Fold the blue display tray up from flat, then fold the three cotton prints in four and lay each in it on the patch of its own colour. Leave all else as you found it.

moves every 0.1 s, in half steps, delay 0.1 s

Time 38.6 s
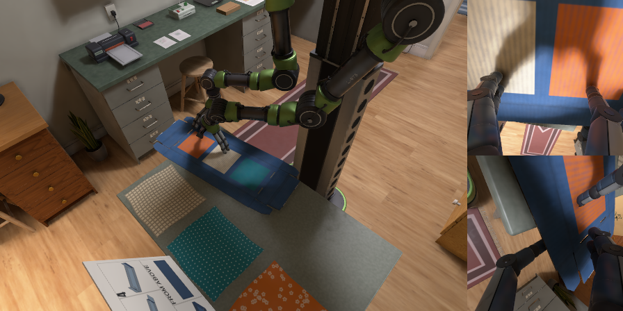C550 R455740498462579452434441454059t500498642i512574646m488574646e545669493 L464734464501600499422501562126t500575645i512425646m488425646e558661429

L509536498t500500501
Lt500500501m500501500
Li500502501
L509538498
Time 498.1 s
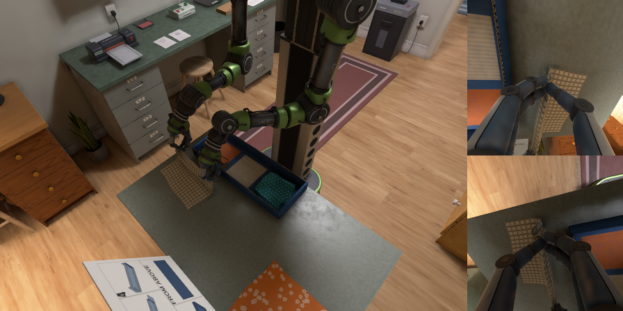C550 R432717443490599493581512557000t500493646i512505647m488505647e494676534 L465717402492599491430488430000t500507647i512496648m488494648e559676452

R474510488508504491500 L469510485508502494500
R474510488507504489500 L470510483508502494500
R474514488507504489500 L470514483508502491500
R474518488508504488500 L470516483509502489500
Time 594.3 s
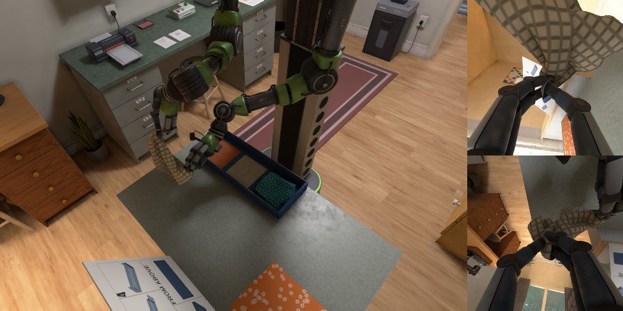C550 R433657408467593487569515430000t500493646i512507648m488506648e484625490 L455681389451501413497600502000t500505647i512494648m488495648e562641455

R504520505476508468500 L522476486513496481500
R504520505476508468500 L524468482514498486500
R502522506477508467500 L526460478515500487500
R504522505476508465500 L526456475517502489500
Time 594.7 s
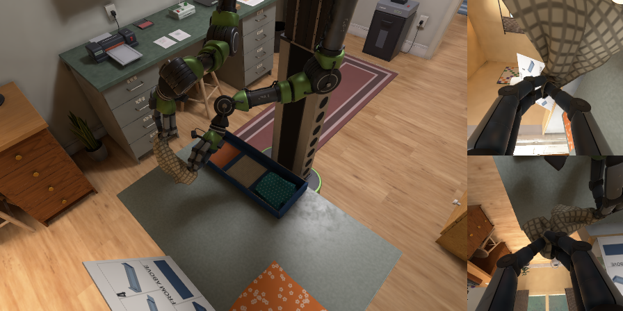C550 R434659408481595477567496426000t500493646i512507648m488506648e481627493 L459677386452510413505599509000t500505647i512494648m488495648e565641455

R504522505474508467500 L528456474517502489500
R504520505476510468500 L528456474518502490500
R502520506476510468500 L526454475516502491500
R502522506476508468500 L526454475516504491500
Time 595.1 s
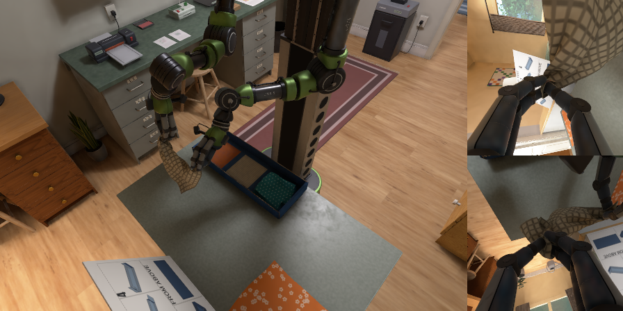C550 R436663408498593463560472425000t500493646i512507648m488506648e478628496 L464669381452523415511597520000t500505647i512494648m488495648e567641455

R502522506476508468500 L525454476516504491500
R504522505476508468500 L520452478513506491500
R504522505476508468500 L516448481512508492500
R504524505476508468500 L511444485510510494500
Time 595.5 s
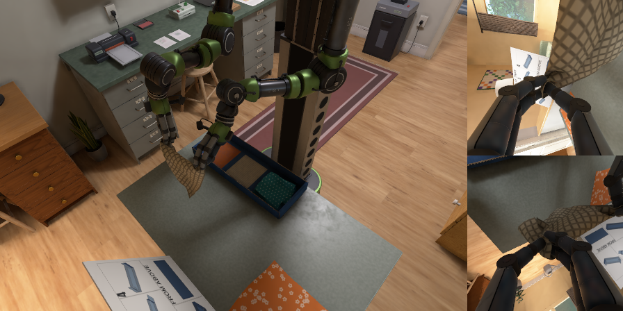C550 R436666408510587452551455427000t500493646i512507648m488506648e476630501 L467662378451531419516595526000t500505647i512494648m488495648e567641455

R504522505476508468500 L508442488508512494500
R502524506476510468500 L508442488508512494500
R505524506476508468500 L507442486508512494500
R504524505476508468500 L508442488508512494500
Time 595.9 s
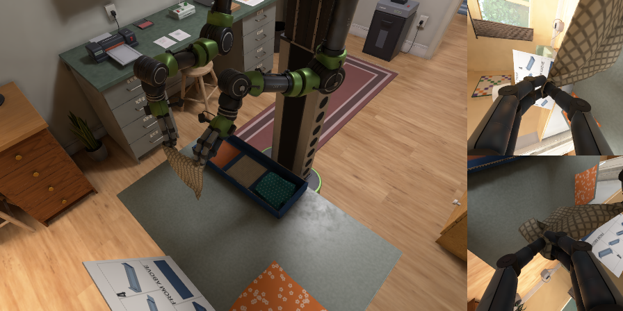C550 R438669408522578441539437432000t500493646i512507648m488506648e475632505 L469653375446536424521593529000t500505647i512494648m488495648e565641454

R504522505477508470500 L507444489508512494500
R502516506483506477500 L505460493
hold
hold
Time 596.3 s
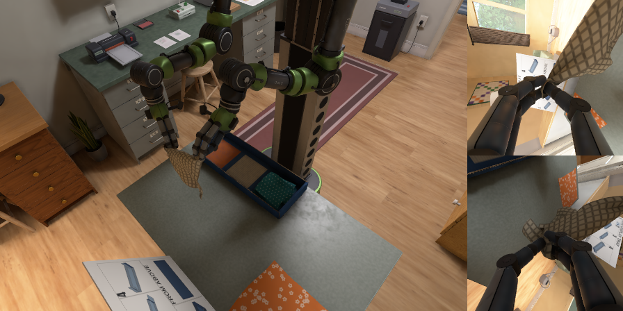C550 R438672408529567432527426438000t500493646i512507648m488506648e474633509 L470646373443540428525592531000t500505647i512494648m488495648e562641452

hold
hold
hold
hold
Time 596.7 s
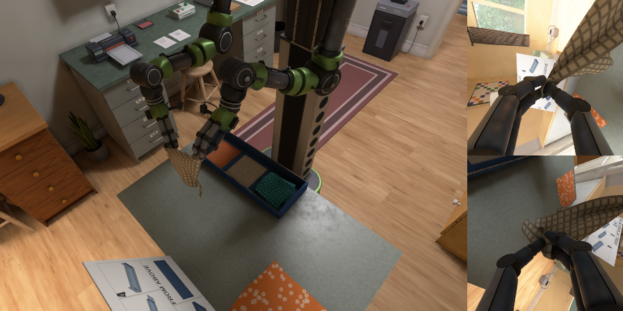C550 R438672408530567432527426439000t500493646i512507648m488506648e474633509 L470646373443540428525592531000t500505647i512494648m488495648e562641452

hold
hold
hold
R500502503
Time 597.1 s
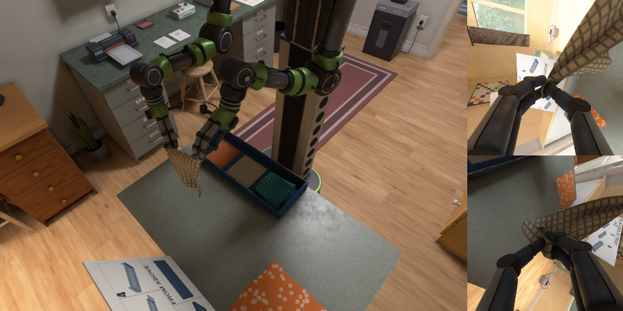C550 R438672408530567432527426439000t500493646i512507648m488506648e474633509 L470646373443540428525592531000t500505647i512494648m488495648e562641452

hold
hold
hold
hold
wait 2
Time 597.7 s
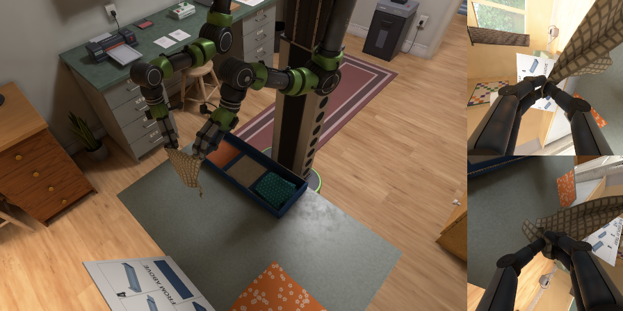C550 R438672408529567432527426439000t500493646i512507648m488506648e474633509 L470646373443540428525592531000t500505647i512494648m488495648e562641452

hold
Rt500508496i500493496m500493496
Rt500495499i500506499m500506499
Rt500478500i500521499m500521499
Rt500474500i500523499m500522499
Rt500477500i500522500m500522500
